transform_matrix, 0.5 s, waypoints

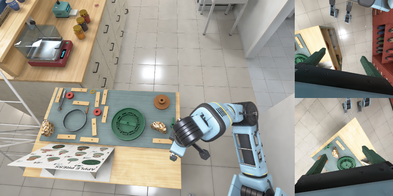R 422 -265 354, 0 0 -100, 0 100 0, 110. L 344 123 396, 0 0 -100, 0 100 0, 110. Base. Camera 444 -99 1051, 25 -38 -89, -87 -49 -4
right matrix: -1.000 0.000 0.002 0.422 0.000 1.000 0.002 -0.265 -0.002 0.002 -1.000 0.354; gripper: 0.110
left matrix: -1.000 0.000 0.001 0.344 0.000 1.000 -0.003 0.123 -0.001 -0.003 -1.000 0.396; gripper: 0.110
base: 0.000 0.000 0.000

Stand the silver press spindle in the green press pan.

right matrix: -1.000 0.000 0.003 0.423 0.000 1.000 0.002 -0.265 -0.003 0.002 -1.000 0.354
left matrix: -1.000 0.000 -0.001 0.344 0.000 1.000 -0.001 0.123 0.001 -0.001 -1.000 0.396
base: -0.034 -0.086 0.127
